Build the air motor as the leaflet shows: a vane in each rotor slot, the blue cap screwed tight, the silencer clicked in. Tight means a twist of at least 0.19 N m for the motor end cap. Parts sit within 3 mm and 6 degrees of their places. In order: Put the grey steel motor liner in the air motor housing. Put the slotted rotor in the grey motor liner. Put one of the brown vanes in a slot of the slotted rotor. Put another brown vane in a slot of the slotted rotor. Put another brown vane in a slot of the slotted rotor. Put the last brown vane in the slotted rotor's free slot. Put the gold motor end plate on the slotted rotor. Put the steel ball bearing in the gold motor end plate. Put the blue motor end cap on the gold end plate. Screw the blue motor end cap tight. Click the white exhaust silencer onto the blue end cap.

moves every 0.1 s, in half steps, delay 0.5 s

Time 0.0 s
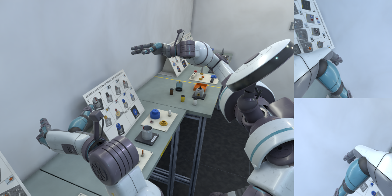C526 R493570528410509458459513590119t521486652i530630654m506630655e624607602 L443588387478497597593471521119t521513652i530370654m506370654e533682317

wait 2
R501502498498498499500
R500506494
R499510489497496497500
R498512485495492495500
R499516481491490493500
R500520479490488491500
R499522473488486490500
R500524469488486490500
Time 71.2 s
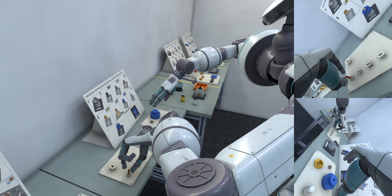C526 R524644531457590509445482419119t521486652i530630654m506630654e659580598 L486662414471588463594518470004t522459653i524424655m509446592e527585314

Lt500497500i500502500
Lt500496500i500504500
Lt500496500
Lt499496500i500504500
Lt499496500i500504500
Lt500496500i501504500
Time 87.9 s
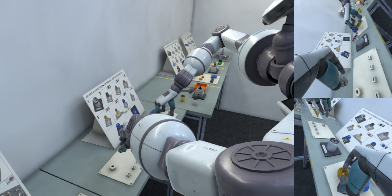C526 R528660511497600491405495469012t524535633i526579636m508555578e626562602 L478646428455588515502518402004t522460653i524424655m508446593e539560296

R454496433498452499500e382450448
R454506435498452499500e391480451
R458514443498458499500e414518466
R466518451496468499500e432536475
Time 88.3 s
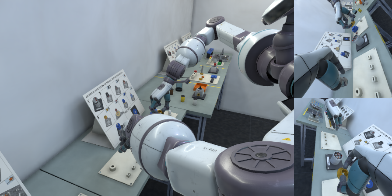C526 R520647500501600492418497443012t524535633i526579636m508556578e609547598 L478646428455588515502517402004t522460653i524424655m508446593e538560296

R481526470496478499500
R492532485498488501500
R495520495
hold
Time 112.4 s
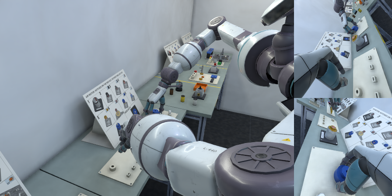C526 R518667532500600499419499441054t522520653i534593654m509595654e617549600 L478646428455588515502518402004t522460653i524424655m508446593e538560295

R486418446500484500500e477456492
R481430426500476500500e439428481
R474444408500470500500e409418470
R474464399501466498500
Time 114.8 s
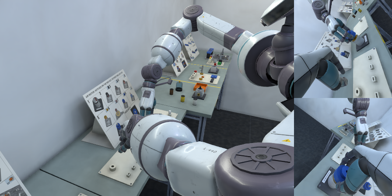C526 R506648479500600500468500405053t522520653i534593654m509595654e571534580 L478646428455588515502518402004t522460653i524424655m508446593e538561295

R500510500
R502512501t503524496i498488498
R502512501
R500512500
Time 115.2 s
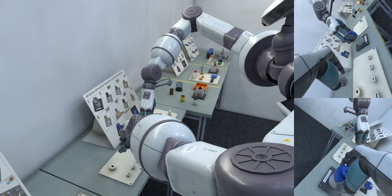C526 R506650479501600500468500405053t522520653i534593654m509595654e570535579 L478646428455588515502517402004t522460653i524424655m508446593e538561295

R500508500
hold
R500500500
hold
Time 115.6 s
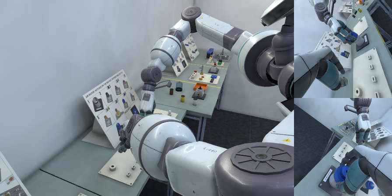C526 R505652479501600500468500405053t522520653i534593654m509595654e569536579 L478646428455588515502518402004t522460653i524424655m508446593e538560295

hold
hold
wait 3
Re506516510
Re510528515
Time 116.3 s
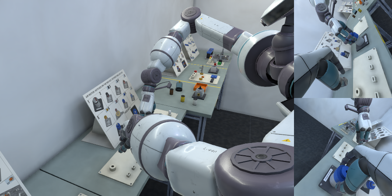C526 R505653479501600500468500405053t523519653i534592654m509594654e568537579 L478646428455588515502518402004t522460653i524424655m508446593e538561295

R500500500500502500500e510530515 Le500500500
R500500500500514500500e505500504
R498500499502528501500
R498500499502534501500
R498500501500532500500e478422459
R499500502500528500500
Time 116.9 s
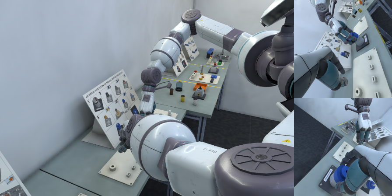C526 R505653479501600500468500405053t523519653i534592654m509594654e569539580 L478646428455588515502518402004t522460653i524424655m508446593e538561295

R500500500500524500500t500525495e505502504
R500500500502530501500
R499500502502540501500
R499500504502548501500
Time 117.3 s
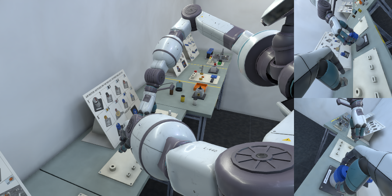C526 R505653479501600500453501412053t523519653i534592654m509594654e568533578 L478646428455588515502517402004t522460653i524424655m508446593e538560295

R497500503499550502500
R497500503499538502500
hold
R497500503502504501500
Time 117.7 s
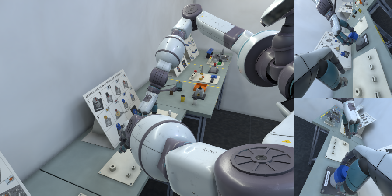C526 R506653479502600500436501423053t521519653i534592654m509594654e569532578 L478646428455588515502518402004t522460653i524424655m508446593e538561295

hold
R500500500500500500500
hold
hold
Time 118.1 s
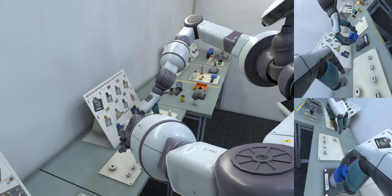C526 R505653479501600499415500447053t522520653i534592654m509594654e574547585 L478646428455588515502518402004t522460653i524424655m508446593e538561295

hold
hold
R500500500
hold
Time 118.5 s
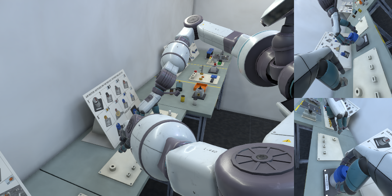C526 R505653479500600499414500448053t522519653i534592654m509594654e574547585 L478646428455588515502518402004t522460653i524424655m508446593e538561295

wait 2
Rt501516498i499493499m500492499
Rt500504500i500498500m500498500
Rt500499500i500501500m500501500
hold
Rt500500499i500501500m500501500
Rt500499500i500501500
Rt500497500i500504500m500504500
Rt500494500i500509500m500508500
Ri500509500m500508500
Rt499497500m500504500
hold
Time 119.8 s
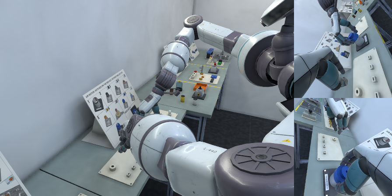C526 R505653479501600499414500448058t522517653i534594655m509596654e574547585 L478646428455588515502518402004t522460653i524424655m508446593e538561295

hold
R500502500501500498500
R496506499507500491500t500501500
R493508488510500486500
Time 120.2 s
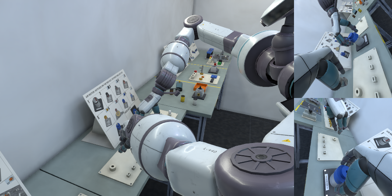C526 R505653479501600499414500448072t522512653i534603655m509604655e574547585 L478646428455588515502518402004t522460653i524424655m508446593e538561295

R490504460
R484500437
R476500437
R462500450
R446500470t498506500
